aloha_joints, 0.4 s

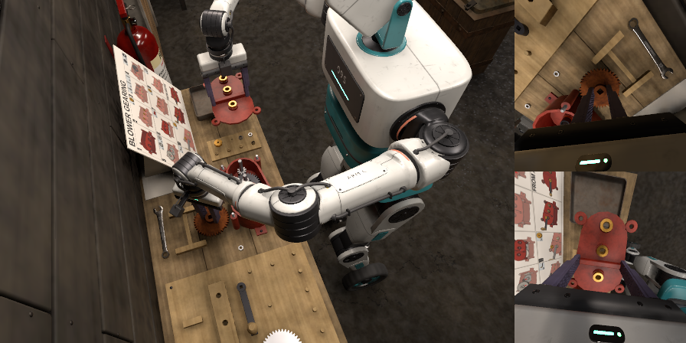R joints 96 60 -89 121 -84 94 -30, 383 -247 988, -1 1 -100, -100 -2 1, 96. L joints 94 13 -114 71 102 -70 111, 534 69 865, 0 0 -100, 83 -56 0, 29. Torso joints 383. Base. Camera 459 559 1824, -8 -52 -85, -96 27 -7
[1.649, 0.220, -1.989, 1.238, 1.788, -1.221, 1.941, 0.23, 1.677, 1.050, -1.557, 2.109, -1.464, 1.633, -0.532, 0.75, 0.383, 0.000, 0.000, 0.000]

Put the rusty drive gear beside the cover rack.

[1.621, 0.209, -2.010, 1.224, 1.776, -1.186, 1.941, 0.15, 1.684, 1.048, -1.552, 2.111, -1.458, 1.641, -0.527, 0.67, 0.384, 0.000, 0.000, 0.000]
